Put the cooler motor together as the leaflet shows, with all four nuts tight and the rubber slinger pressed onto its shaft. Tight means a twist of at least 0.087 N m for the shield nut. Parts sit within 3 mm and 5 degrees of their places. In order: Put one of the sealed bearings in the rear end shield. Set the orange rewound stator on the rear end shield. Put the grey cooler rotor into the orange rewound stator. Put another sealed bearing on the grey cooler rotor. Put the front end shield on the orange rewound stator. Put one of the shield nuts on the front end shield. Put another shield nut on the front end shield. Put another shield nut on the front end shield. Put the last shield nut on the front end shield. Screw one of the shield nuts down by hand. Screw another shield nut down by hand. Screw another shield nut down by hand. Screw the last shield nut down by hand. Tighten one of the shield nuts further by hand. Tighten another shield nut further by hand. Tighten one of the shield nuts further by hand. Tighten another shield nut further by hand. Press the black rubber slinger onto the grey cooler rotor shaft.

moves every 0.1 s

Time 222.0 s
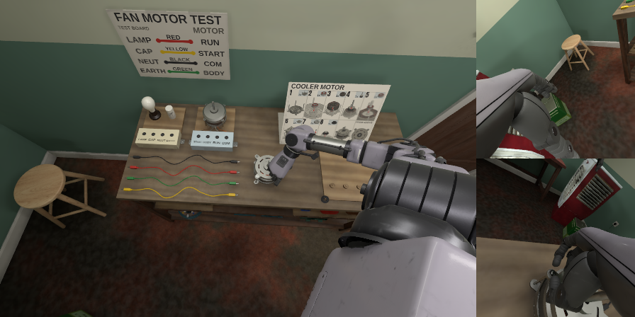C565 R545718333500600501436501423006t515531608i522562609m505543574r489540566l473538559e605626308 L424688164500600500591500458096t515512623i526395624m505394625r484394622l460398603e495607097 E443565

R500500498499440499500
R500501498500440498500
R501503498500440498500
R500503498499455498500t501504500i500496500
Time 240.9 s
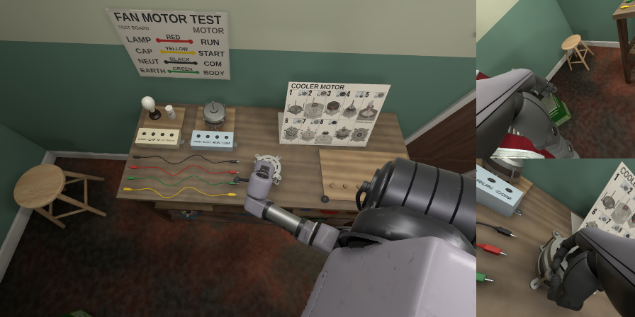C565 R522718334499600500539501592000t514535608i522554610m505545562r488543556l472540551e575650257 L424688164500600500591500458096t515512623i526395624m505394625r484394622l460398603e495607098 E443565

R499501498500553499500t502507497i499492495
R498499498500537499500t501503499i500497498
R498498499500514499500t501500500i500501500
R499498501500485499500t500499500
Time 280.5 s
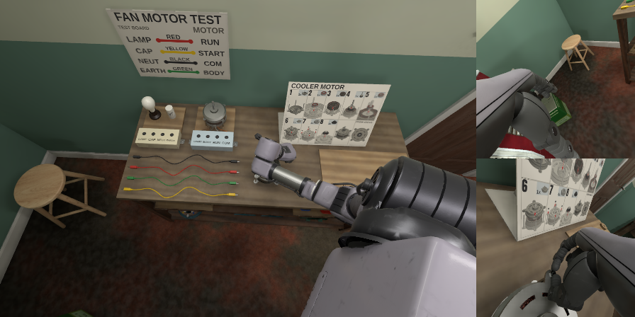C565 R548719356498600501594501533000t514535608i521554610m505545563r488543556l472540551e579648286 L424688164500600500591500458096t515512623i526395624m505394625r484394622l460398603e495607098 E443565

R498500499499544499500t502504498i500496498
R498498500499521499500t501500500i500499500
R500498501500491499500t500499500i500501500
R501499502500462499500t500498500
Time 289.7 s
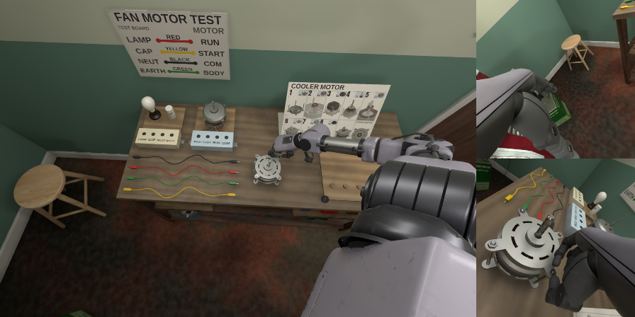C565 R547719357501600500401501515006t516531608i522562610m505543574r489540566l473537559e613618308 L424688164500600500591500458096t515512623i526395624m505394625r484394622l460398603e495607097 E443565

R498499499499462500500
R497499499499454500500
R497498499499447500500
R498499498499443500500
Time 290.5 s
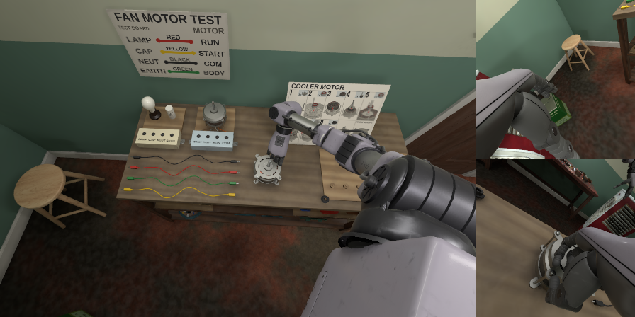C565 R545718356499600501473501404006t516531608i522562610m505543574r489540566l473537559e582632318 L424688164500600500591500458096t515512623i526395624m505394625r484394622l460398603e495607098 E443565

R502501498499440498500
R502503498500440498500i500499499
R501502498500455498500t500504500i500496499
R500501499500479497500t500505500i500495500
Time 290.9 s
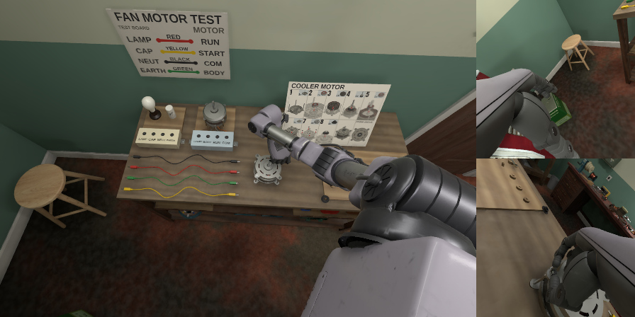C565 R546719355499600500552501415003t516533608i522559609m505543574r489540566l473537559e568640312 L424688164500600500591500458096t515512623i526395624m505394625r484394622l460398603e495607098 E443565

Ri500495500
Rt500498500i500495500
Rt500497500i500495500
Rt500501499i500498499
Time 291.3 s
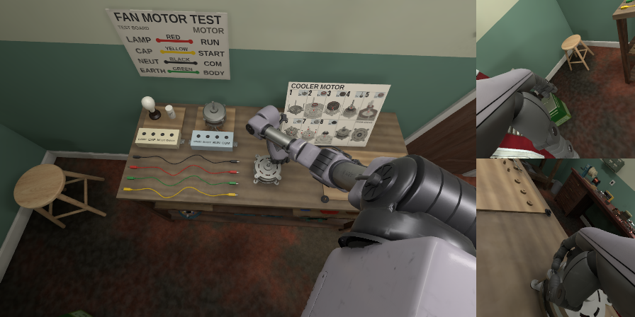C565 R546719355501600500554500416001t515533608i522554610m505543574r489540566l473537559e566641311 L424688164500600500591500458096t515512623i526395624m505394625r484394622l460398603e495607098 E443565

Rt501506498i500497497m500500497r500501498l500500498
Rt501508497i500495496r500500497
Rm500500497l500500497
Rt501504499i500495498m500500497r500500497
Rt501502499i500496498m500500497r500500497l500500498
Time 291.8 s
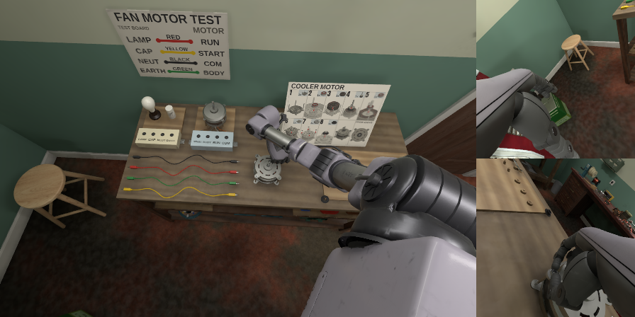C565 R546719355501600500554500416000t516535608i522555609m505544571r489540562l473537556e566641311 L424688164500600500591500458096t515512623i526395624m505394625r484394622l460398603e495607097 E443565

Rm500500497l500500498
R500500500t500503499m500500497r500500497l500500498
R500500500500515500500m500500497r500501498l500501498
R499500500501539500500
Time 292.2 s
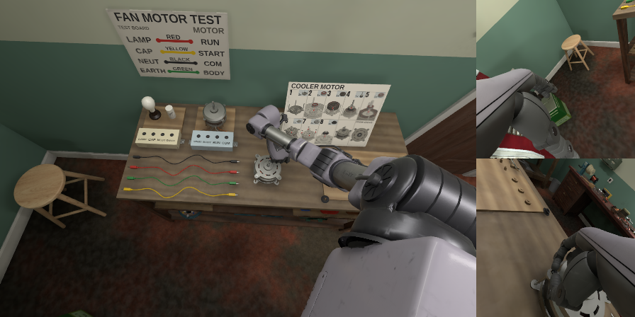C565 R546719355501600500546500411000t515535608i522555609m505544567r489540559l473538554e567640312 L424688164500600500591500458096t515512623i526395624m505394625r484394622l460398603e495607097 E443565

R499501501501554500500
R499501502500559501500t501504499m500501499r500501499l500501499
R499500502499559501500i500495497m500501498r500501498
R500500502500559501500t502506498i500494497l500501498
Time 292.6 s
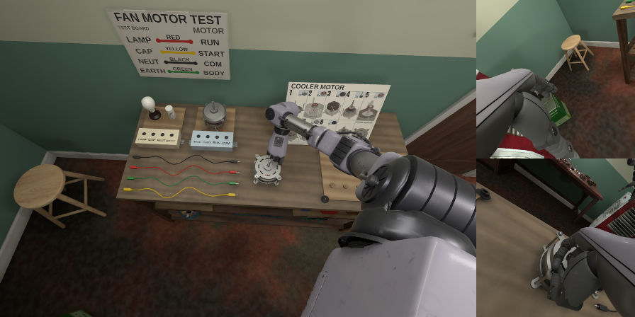C565 R545719356501600501468501405000t515535608i522555609m505544565r488542558l473539553e581632318 L424688164500600500591500458096t515512623i526395624m505394625r484394622l460398603e495607097 E443565

R501500502500561501500i499493496r500501498
R502500502500559501500t501508497m500500499l500501499
R502501501500557501500i499492496
R502501501500553501500
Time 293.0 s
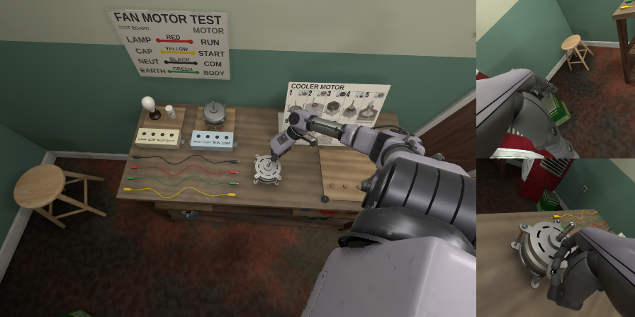C565 R546719357502600500407502463000t515535608i522555609m505545563r488543556l472540551e603622316 L424688164500600500591500458096t515512623i526395624m505394625r484394622l460398603e495607097 E443565

R503501500501549501500t502508496
R502501500501541501500
R502501499501534501500
R502501499501532501500
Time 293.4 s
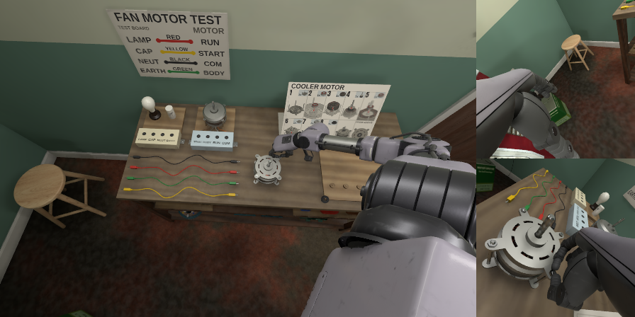C565 R546719358501600499403501524000t515535608i522555609m505545563r488543556l472540551e613619307 L424688164500600500591500458096t515512623i526395624m505394625r484394622l460398603e495607097 E443565

R501501499500532501500
R501501499500532500500
R501501498501531500500
R501501498502532500500
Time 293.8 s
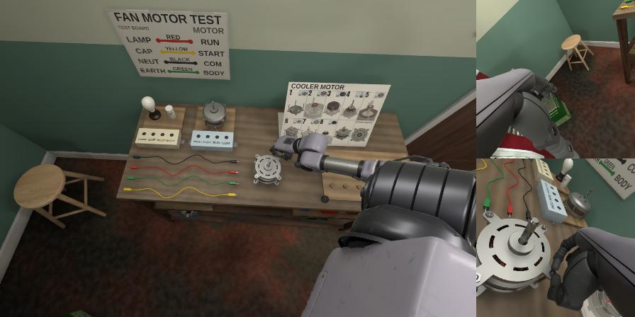C565 R547719358500600498421501561000t515535608i522555610m505545563r488543556l472540551e613626295 L424688164500600500591500458096t515512623i526395624m505394625r484394622l460398603e495607097 E443565

R501502498501537500500
R501502498501544500500
R500502498501549500500
R500502497501555500500
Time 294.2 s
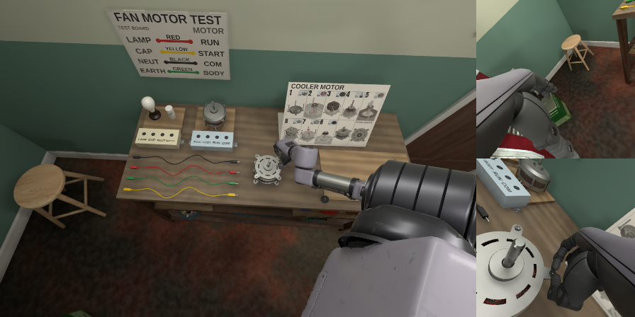C565 R548719357499600499477501597000t515535608i522554609m505545563r488543556l472540551e608634284 L424688164500600500591500458096t515512623i526395624m505394625r484394622l460398603e495607097 E443565

R500501497501558500500
R499501497500559499500
R499501497500560499500
R498501498500560499500
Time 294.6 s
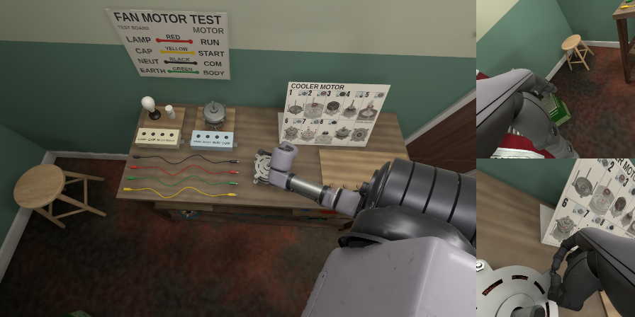C565 R548719356498600500559501581000t514535608i522554609m505545563r488543556l472540551e589645281 L424688164500600500591500458096t515512623i526395624m505394625r484394622l460398603e495607098 E443565

R498501498500558499500
R497501498499560499500
R497500499499550499500t502505498i500496498
R497499500499529499500t500501500i500499500
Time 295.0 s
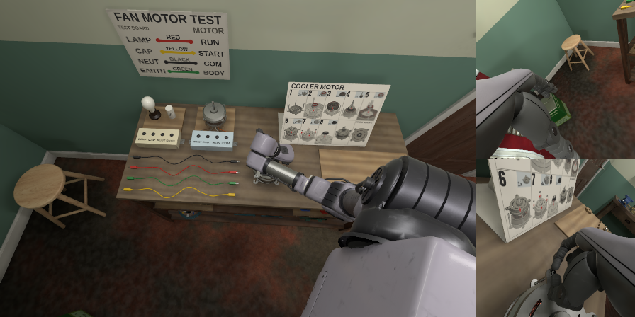C565 R548719355499600501599501513000t514535608i522554609m505545563r488543556l472540551e572648291 L424688164500600500591500458096t515512623i526395624m505394625r484394622l460398603e495607098 E443565

R498498501500501499500t500499500i500501500
R500498501500470499500
R501499501500449500500t500498500i500501499
R502500500500441500500t500498500
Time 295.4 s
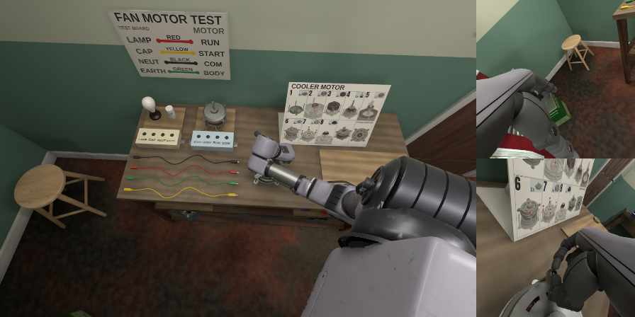C565 R547719356499600500590501543001t514534608i522556609m505545563r488543556l472540551e578648286 L424688164500600500591500458096t515512623i526395624m505394625r484394622l460398603e495607097 E443565

R502500501500441500500t500495500i500504500m500500501
R501499502501440500500t501497500i501506500m500499504r500498504l500499503
R500499502501440501500m500500506r500499505l501498505
R499500502500440501500m500500506r500499505l501498506
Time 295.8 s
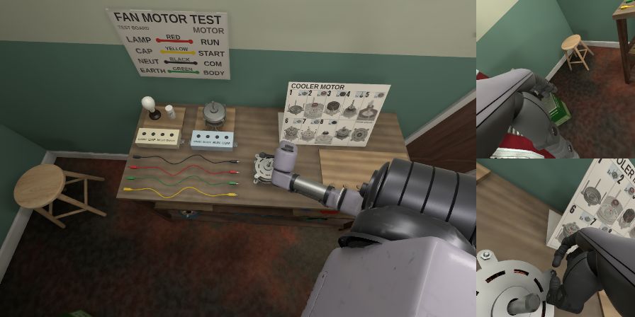C565 R548719356500600499536501593007t515531608i522560609m505544566r488542558l472539553e597642280 L424688164500600500591500458096t515512623i526395624m505394625r484394622l460398603e495607097 E443565

R499500501500441501500m500500506r500499506
R499499501500445501500m500499505l500499503
R500499501500450501500r500499504l500500502
R500499501500456501500
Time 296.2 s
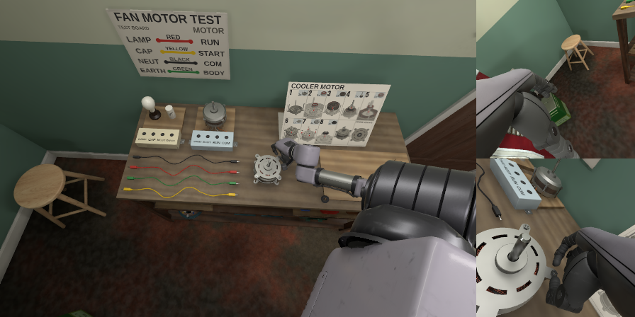C565 R547719357501600499447501585007t515530608i522562609m505543573r489540565l473537559e611630288 L424688164500600500591500458096t515512623i526395624m505394625r484394622l460398603e495607097 E443565

R499499501500464501500m500500501
R499499501500467501500
R500500501500468501500
R500500500499469500500
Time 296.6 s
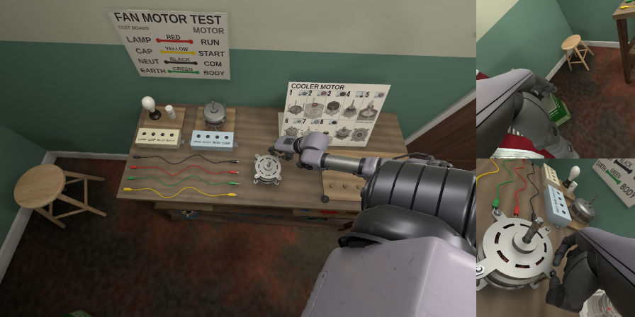C565 R547719357500600500413500549007t515530608i522562609m505543574r489540566l473538559e614623299 L424688164500600500591500458096t515512623i526395624m505394625r484394622l460398603e495607097 E443565

R499499500499469500500
R498499500499469500500
R498499499499466500500
R498499498499458500500
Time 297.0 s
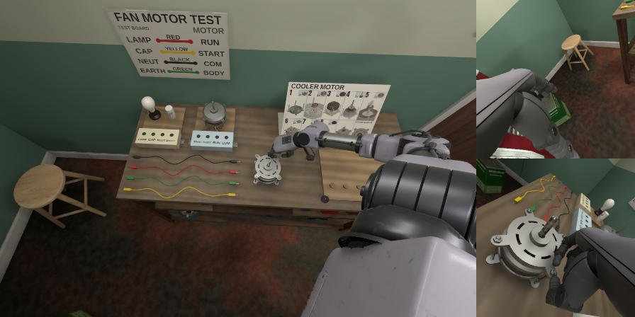C565 R546719357501600500400501504007t515530608i522562609m505543574r489540566l473538559e611618312 L424688164500600500591500458096t515512623i526395624m505394625r484394622l460398603e495607097 E443565

R498498499499452500500
R497498499499446500500
R498499498499442500500
R499500497499441499500
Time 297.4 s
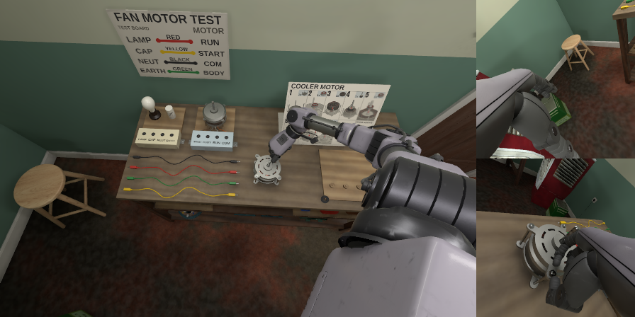C565 R545719357500600501425501433007t515530608i522562609m505543574r489540566l473538559e596625317 L424688164500600500591500458096t515512623i526395624m505394625r484394622l460398603e495607098 E443565

R500500497499440498500
R500499497499439498500
R500499497499440498500
R501501498500440498500
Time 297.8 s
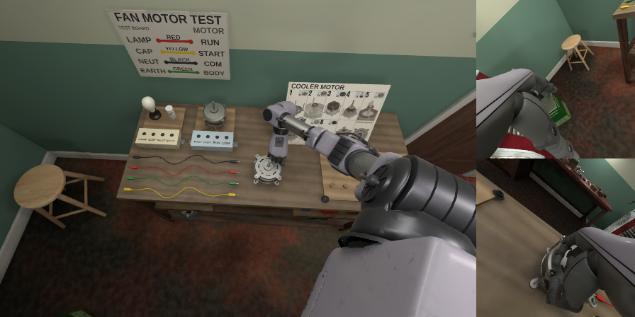C565 R546719356499600501503501400007t515531608i522562609m505543574r489540566l473538559e575635316 L424688164500600500591500458096t515512623i526395624m505394625r484394622l460398603e495607098 E443565

R501503498500444498500t501501500i500499500
R500502498500465498500t501505500i500496500
R500500499500486498500
R501499501500497498500i500496500
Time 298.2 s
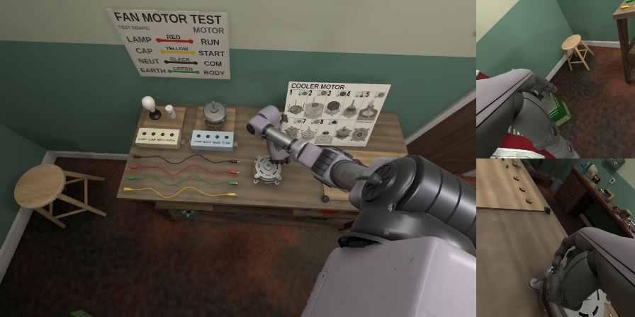C565 R546719355499600501553501415002t516534608i522559609m505543574r489540566l473538559e567641311 L424688164500600500591500458096t515512623i526395624m505394625r484394622l460398603e495607098 E443565

Rt500502500i500496500
Rt500497500i500496500
Ri500495500
Rt500500499i500499499
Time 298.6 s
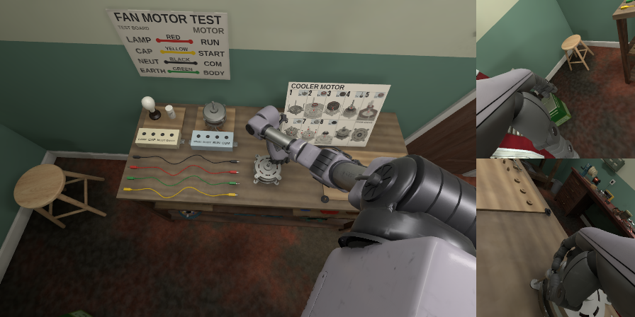C565 R546719355500600500554500416001t516533608i522555610m505543574r489540566l473538559e566641311 L424688164500600500591500458096t515512623i526395624m505394625r484394622l460398603e495607097 E443565

Rt500505499i500498498m500500498r500500498l500500499
Rt500505499m500500497r500500497l500500497
Rt500505499i500497498m500500497
Ri500495498m500500497r500500497
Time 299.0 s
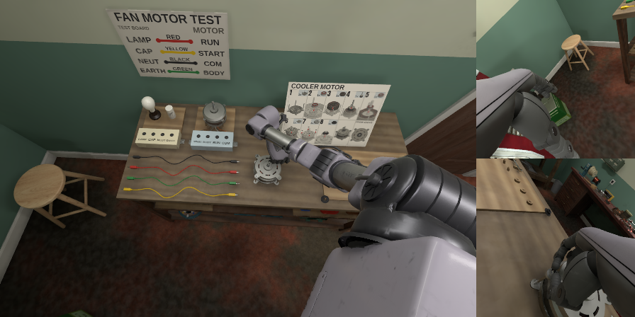C565 R546719355500600500554500416000t515535608i522556609m505543571r489540563l473538557e566641311 L424688164500600500591500458096t515512623i526395624m505394625r484394622l460398603e495607097 E443565

Rt501505498m500500497r500500497l500500498
Ri500494497m500500497l500500498
R500501500m500500497r500500497l500500498
Rm500500497l500501498
hold
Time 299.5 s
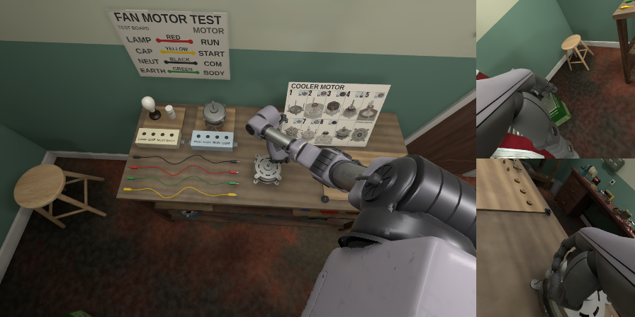C565 R546719355500600500554500416000t515535608i522555609m505543567r489540559l473538554e566641311 L424688164500600500591500458096t515512623i526395624m505394625r484394622l460398603e495607097 E443565

R500501500500504500500t501507497i499493496m500500497r500501498l500501498
R500501501500524500500t501508497i499492496l500501498
R500501502500546500500m500501498
R500501502500558500500t502508497r500501499l500501499
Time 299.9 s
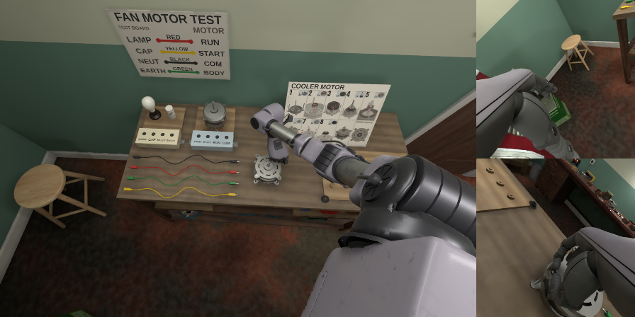C565 R546719355501600501523501403000t515536608i522555609m505544564r488541557l472539552e570638315 L424688164500600500591500458096t515512623i526395624m505394625r484394622l460398603e495607097 E443565

R500501502500559500500m500501499l500501499
R501501502500560501500
R501501502500561501500r500501499
R502501501500560501500
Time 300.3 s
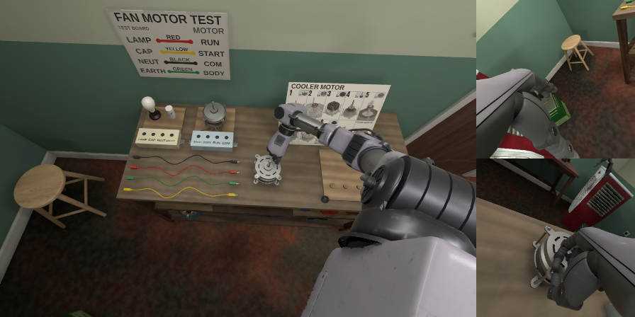C565 R545719357501600501441501420000t515536608i522555609m505545563r488542556l472540551e589629318 L424688164500600500591500458096t515512623i526395624m505394625r484394622l460398603e495607097 E443565

R502501501500560501500
R502501500499556501500
R503502500500553501500
R503502499500546501500
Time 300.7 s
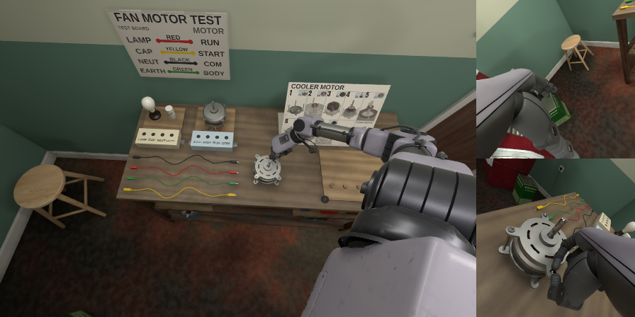C565 R546719357502600500401502489000t515535608i522555609m505545563r488543556l472540551e608619313 L424688164500600500591500458096t515512623i526395624m505394625r484394622l460398603e495607097 E443565

R502502498500537501500
R502502498500533501500
R502502498500532500500
R501502498500531500500
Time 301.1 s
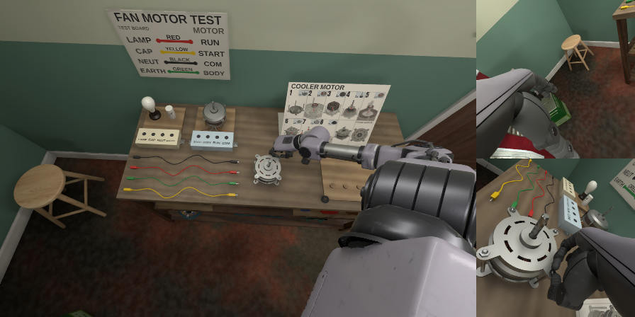C565 R547719358501600499408501539000t515536608i522555609m505545563r488543556l472540551e613621303 L424688164500600500591500458096t515512623i526395624m505394625r484394622l460398603e495607097 E443565

R501501498501531501500
R501501497501531501500
R501502497501533500500
R500502497501538500500
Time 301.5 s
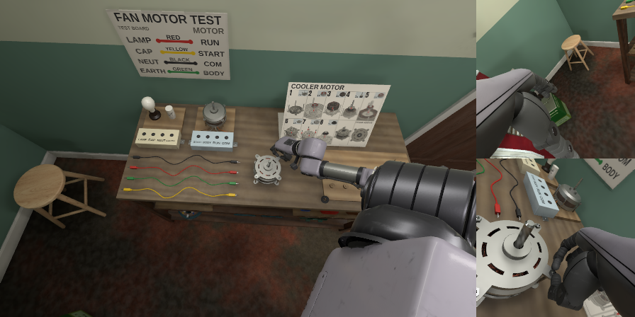C565 R547719357500600499435501576000t514536608i522555609m505545563r488543556l472540551e613628291 L424688164500600500591500458096t515512623i526395624m505394625r484394622l460398603e495607097 E443565

R500502497501544500500
R500502497500551500500
R500502497500556500500t504508496
R500502497501558500500
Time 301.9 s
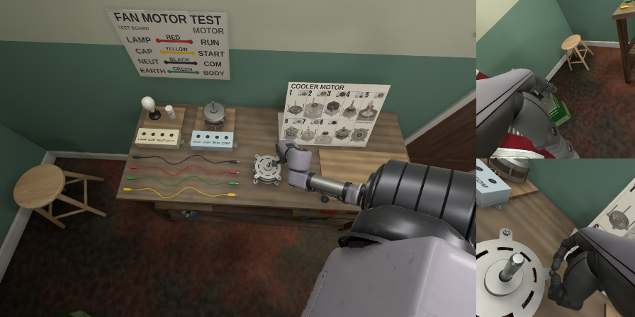C565 R548719357499600499500501600000t514535608i522555609m505545563r488543556l472540551e604638282 L424688164500600500591500458096t515512623i526395624m505394625r484394622l460398603e495607097 E443565

R499502497501561499500
R498502498500561499500
R498502498500559500500
R497502499500559499500
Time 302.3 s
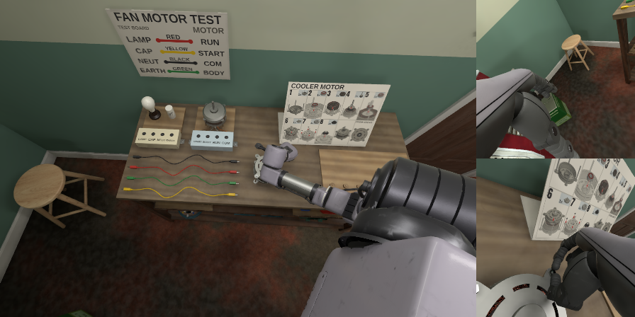C565 R548719356498600500577501564000t515535608i522555609m505545563r488543556l472540551e584647283 L424688164500600500591500458096t515512623i526395624m505394625r484394622l460398603e495607098 E443565

R497502499499560499500
R497500500499546499500t502505498i500496498
R498498501500524499500t500500501i500499500
R499497502500493499500t500499500i500501500
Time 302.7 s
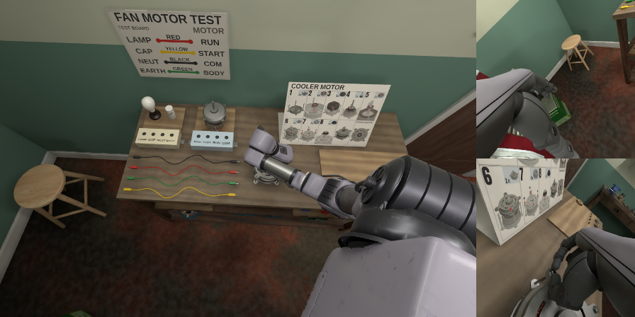C565 R547719355499600501600501506000t515535608i522555609m505545563r488543556l472540551e571648292 L424688164500600500591500458096t515512623i526395624m505394625r484394622l460398603e495607097 E443565

R500498502500465500500t500498500
R502500501500447500500i500501500
R503501500500442499500t500497500i500504500m500499503r500499503l500499502
R501500501500440500500t500497500i500507500m500499504l500499503
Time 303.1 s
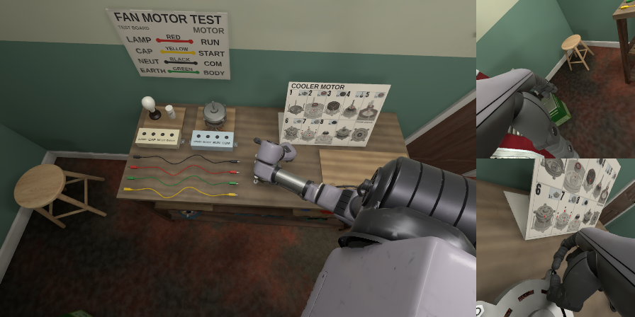C565 R548719356500600500575501566002t515533608i522557609m505544564r488542556l472540551e583647283 L424688164500600500591500458096t515512623i526395624m505394625r484394622l460398603e495607097 E443565

R500500502501441501500m500499506r500499505l500499504
R501500502501441501500i500503500m500500506r500499505l500499504
R500500501500440501500m500500506r500499505l500499504
R499499501500443501500r500499505l500499504
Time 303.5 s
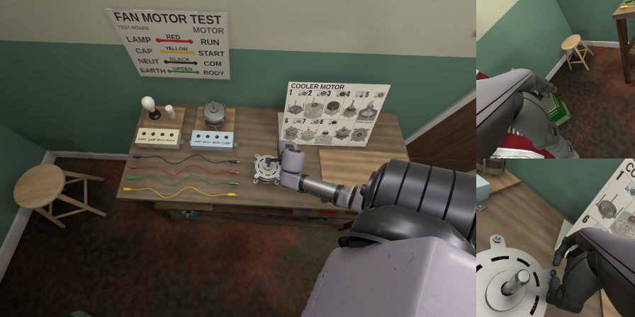C565 R548719357501600499500501600007t515531608i522562609m505543571r489541562l473539556e603638282 L424688164500600500591500458096t515512623i526395624m505394625r484394622l460398603e495607097 E443565

R499499501500446501500m500500503l500499503
R499499501500452501500
R499499501500459502500
R499499501500465502500
